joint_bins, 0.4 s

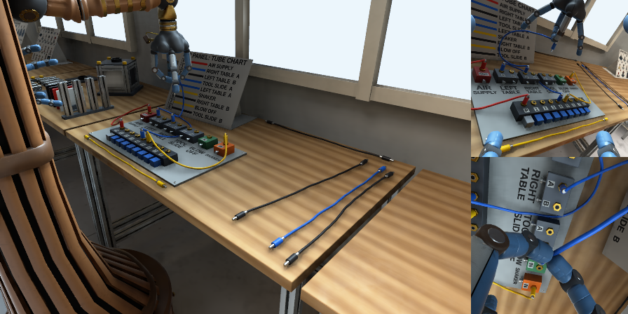R joints -101 48 102 110 -47 -95 18, 468 33 216, 0 0 -100, 87 -50 0, 0, tips 0 -8 165, 121 0 174, 0 10 165, -121 0 175. L joints 13 -56 33 98 126 -90 33, 122 298 244, 84 -55 2, -19 -26 95, 195, tips 0 110 179, 110 0 179, 0 -109 179, -109 0 179. Torso joints 623. Camera -220 -1006 505, 63 64 -44, 72 -70 0

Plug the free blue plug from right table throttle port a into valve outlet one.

123 106 114 128 145 111 145 0 128 128 128 128 128 128 128 128 128 128 128 128 128 128 128 129 128 128 128 255 128 128 128 128 128 128 128 128 128 128 128 128 127
